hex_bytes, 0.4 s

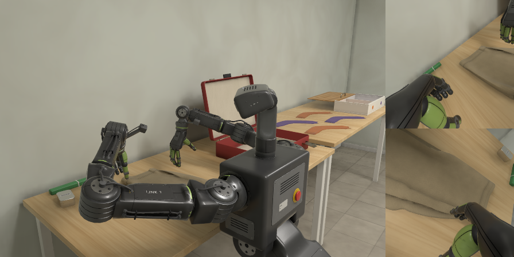R -41 539 1444, 36 89 29, -67 46 -58, 96, tips 15 -12 123, 21 106 124, 4 107 125, -13 106 121, -28 104 102. L -270 465 1084, 15 98 9, 57 -1 -82, 46, tips 15 -16 124, 21 -77 125, 4 -78 125, -13 -78 122, -27 -80 109. Base. Camera 628, -1 26 96, 100 2 0

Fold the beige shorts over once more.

7109A977085783987B00F8008008008008008008008008008008008008008008007FD8037FF800800800850800800800800800800800800800800800800800800800800800800
